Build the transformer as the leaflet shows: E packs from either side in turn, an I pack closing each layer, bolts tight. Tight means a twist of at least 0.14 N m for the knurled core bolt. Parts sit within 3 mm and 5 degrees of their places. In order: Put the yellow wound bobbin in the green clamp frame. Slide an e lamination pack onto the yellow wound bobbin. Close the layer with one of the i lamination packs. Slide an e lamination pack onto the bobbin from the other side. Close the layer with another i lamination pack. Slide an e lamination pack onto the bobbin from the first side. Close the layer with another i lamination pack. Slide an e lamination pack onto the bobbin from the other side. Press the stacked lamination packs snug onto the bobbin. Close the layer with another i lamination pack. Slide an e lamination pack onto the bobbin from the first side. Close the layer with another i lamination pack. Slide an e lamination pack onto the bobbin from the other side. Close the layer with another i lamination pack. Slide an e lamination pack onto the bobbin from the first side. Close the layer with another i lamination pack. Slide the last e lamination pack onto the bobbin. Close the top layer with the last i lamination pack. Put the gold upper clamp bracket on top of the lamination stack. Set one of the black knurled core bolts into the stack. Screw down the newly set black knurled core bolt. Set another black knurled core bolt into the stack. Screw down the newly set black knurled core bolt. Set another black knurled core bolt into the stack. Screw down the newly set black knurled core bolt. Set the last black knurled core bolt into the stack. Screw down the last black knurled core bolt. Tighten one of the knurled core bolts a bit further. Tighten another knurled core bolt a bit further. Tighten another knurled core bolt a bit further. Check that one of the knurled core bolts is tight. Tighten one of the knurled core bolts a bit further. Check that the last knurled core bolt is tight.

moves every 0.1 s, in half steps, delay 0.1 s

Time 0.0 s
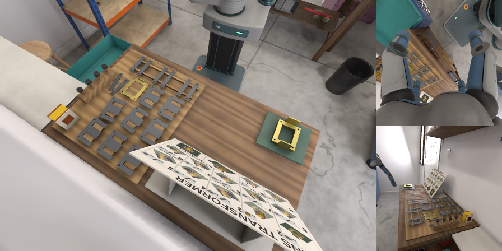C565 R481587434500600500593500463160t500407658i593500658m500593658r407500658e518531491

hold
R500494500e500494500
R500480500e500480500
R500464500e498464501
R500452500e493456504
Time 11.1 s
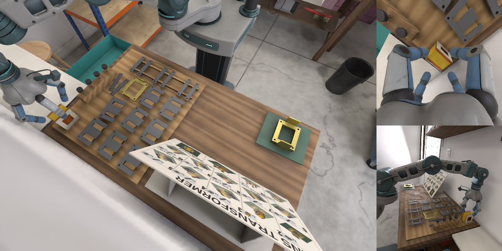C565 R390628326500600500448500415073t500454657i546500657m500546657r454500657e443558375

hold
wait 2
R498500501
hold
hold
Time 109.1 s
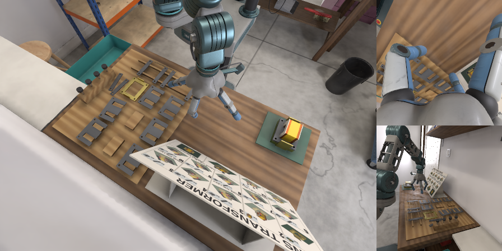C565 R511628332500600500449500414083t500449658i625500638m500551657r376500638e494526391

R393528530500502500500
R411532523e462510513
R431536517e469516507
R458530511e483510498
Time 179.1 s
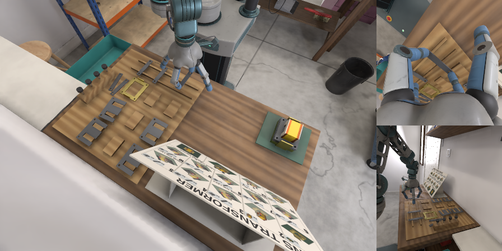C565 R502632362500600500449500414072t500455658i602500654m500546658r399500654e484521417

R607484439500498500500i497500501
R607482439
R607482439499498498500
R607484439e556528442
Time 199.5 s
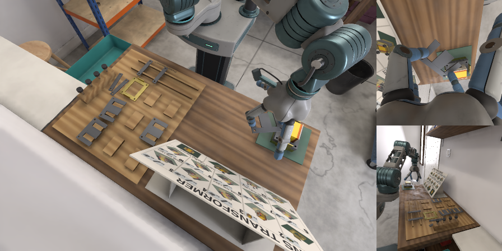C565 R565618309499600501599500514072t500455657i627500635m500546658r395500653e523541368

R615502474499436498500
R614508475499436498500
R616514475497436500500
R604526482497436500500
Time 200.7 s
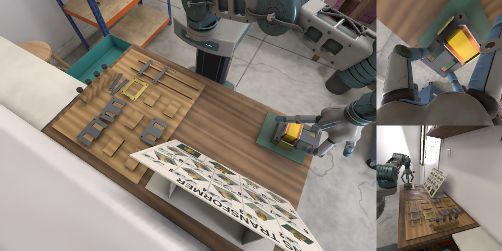C565 R606636303500600500548500588072t500455657i627500635m500546658r395500653e557563356

hold
hold
hold
hold
R497498500501500502500
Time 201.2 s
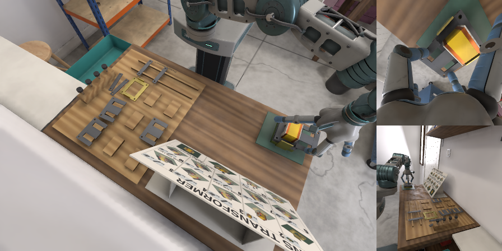C565 R605637303500600500548500588072t500455657i627500635m500546658r395500653e557563356

R496498501
R496498501
R495498504
R495498504
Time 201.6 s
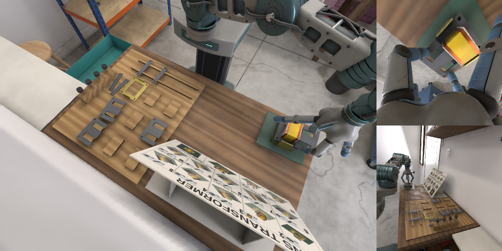C565 R605637304499600501548500588072t500455657i627500635m500546658r395500653e557563356

hold
R497500503
R496500501
R496498501
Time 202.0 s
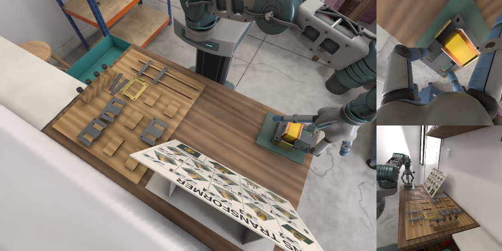C565 R604637304499600501548500588072t500455657i627500635m500546658r395500653e556562356

R498498504
R497498503
R494498499
R493500501
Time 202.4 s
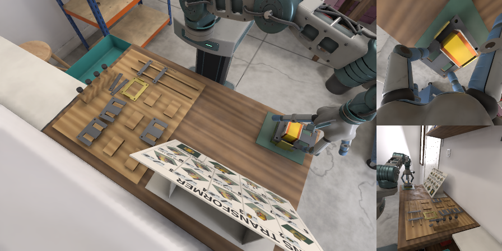C565 R603637304499600501548500588072t500455657i627500635m500546658r395500653e555562356

R494500505
R492498506
R489498506
R488500504
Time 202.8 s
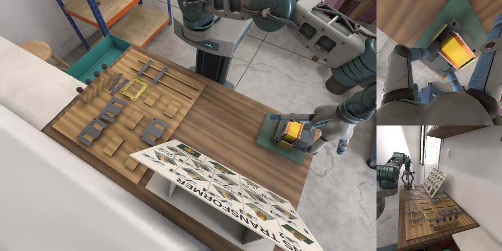C565 R602637305499600501548500588072t500455657i627500635m500546658r395500653e554561357

R489502506501500502500
R489504506
R489502506
R489500506
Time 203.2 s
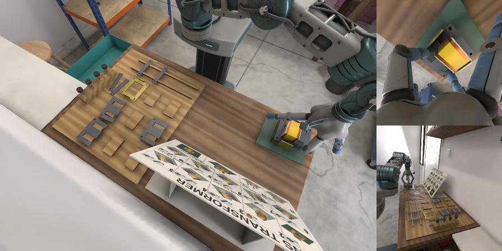C565 R599638306498600501548500587072t500455657i627500635m500546658r395500653e552560358

R491502505
R493502503
hold
hold
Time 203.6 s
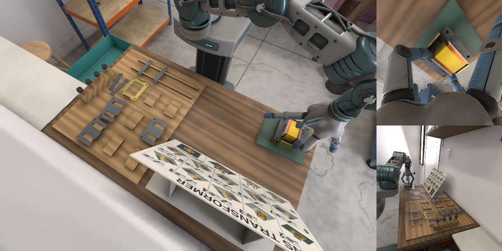C565 R598638307499600501548500588072t500455657i627500635m500546658r395500653e550559358

hold
Rt500522494m500466487
Rt500505499m500491498
Rt500498500m500502500
Rt500497500m500503500
hold
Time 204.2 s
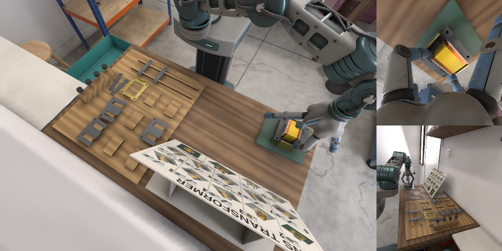C565 R598638307498600501548500588072t500455657i627500635m500546658r395500653e550559358

R501500502i499500501r495500496
Rt500499500i498500502r490500493
R500498500r485500489
R503496497i498500502r487500490
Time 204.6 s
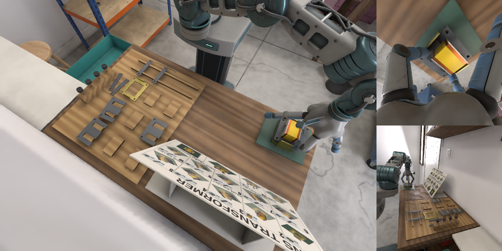C565 R598638307498600501548500588077t500452657i626500636m500548658r389500648e550559358

R517496492499500498500r491500492e510510497
R530496486r495500495e522520492
R538500480499498498500r497500497
R538504480
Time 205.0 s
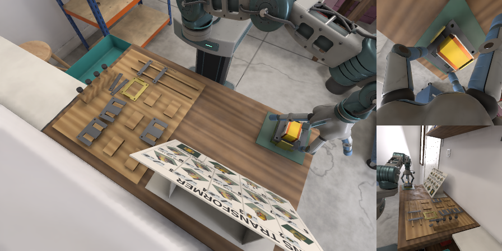C565 R602637305499600501548500588077t500452657i625500638m500548658r378500639e553562357

R526514487499500498500
R511520494
R491516502r499500500
R482508509
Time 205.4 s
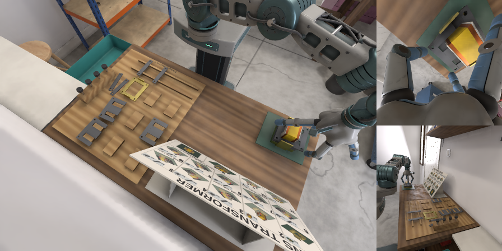C565 R606640303500600500548500588077t500452657i624500638m500548658r376500638e558566355

R477502513
R479498512
R483500508
R491500505
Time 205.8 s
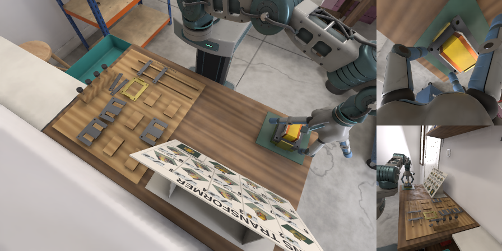C565 R602641305500600500548500588077t500452657i624500638m500548658r376500638e554563357

hold
R498500501
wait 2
R502494499t500497500m500502499
R505488496t500496500m500503499
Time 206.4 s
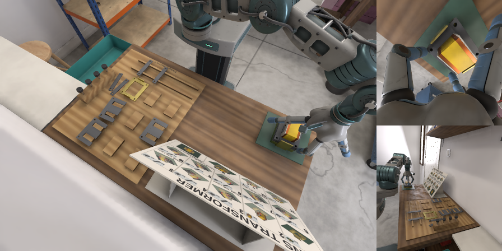C565 R602641305500600500548500588078t500452657i624500638m500549658r376500638e553563357

R505472496500502500500
R499456498500508500500t500499500m500501500
R477438506500524500500
R448430519500542500500e448456522
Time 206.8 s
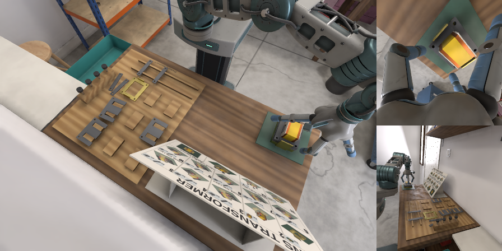C565 R602635305500600500550500587084t500448657i624500638m500551657r376500638e553561357

R421440536500560500500
R402456551500574500500
R394474560501580502500
R392486564503578500500
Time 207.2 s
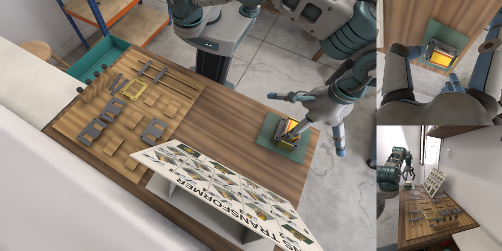C565 R587623311500600499581500558083t500448657i624500638m500551657r376500638e538549365

R392498564503576500500
R391506565503574500500
R392510567503572500500
R393512568503570500500
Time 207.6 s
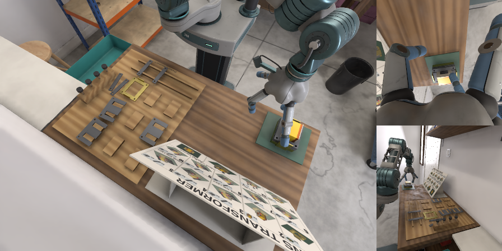C565 R564622325500600499600500504083t500448657i624500638m500551657r376500638e519537379

R395516567503570500500e430476567
R394518566503570500500
R391518565503570500500
R391516563500570500500
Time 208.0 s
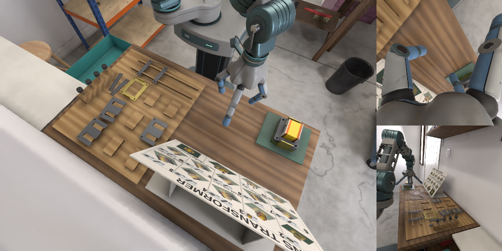C565 R541625339500600499588500452083t500448657i624500638m500551657r376500638e503531394

R392514564500570500500
R392512564503572500500
R394510563503574500500
R394510563503574500500
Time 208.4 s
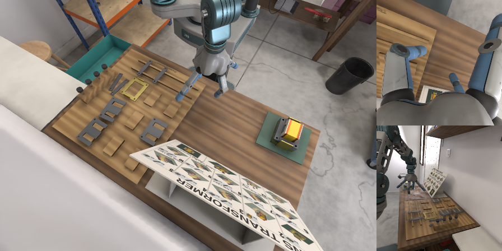C565 R517628353500600499551499414083t500448657i624500638m500551657r376500638e491525409

R392508564500574500500
R391508563500574500500
R391512560503572500500e474498560
R399518556503568500500e479502548
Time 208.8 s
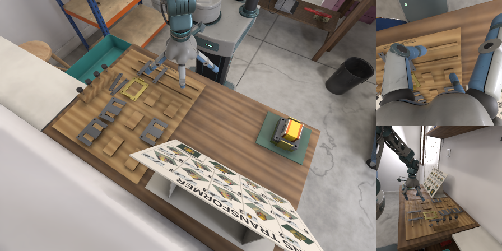C565 R494630367500600499497499400083t500448657i624500638m500551657r376500638e482521424

R417526550501558502500
R436532539501546502500
R459530526500528500500
R480520514500514500500
